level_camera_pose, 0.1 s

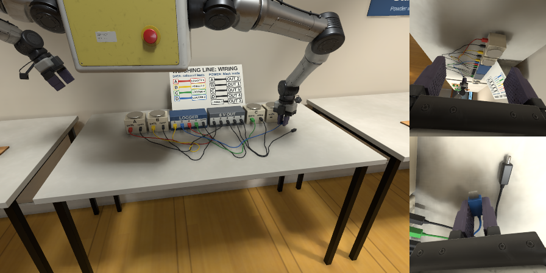R 380 482 1053, 0 100 0, 73 0 -69, 17. L -575 241 941, 47 88 7, -15 0 99, 94. Base. Camera 1270, -1 47 88, 100 2 0
R595620513500600500573500431017 L356560485547588507485500599094 B500500500

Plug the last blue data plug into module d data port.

R593620514500600500581500442000
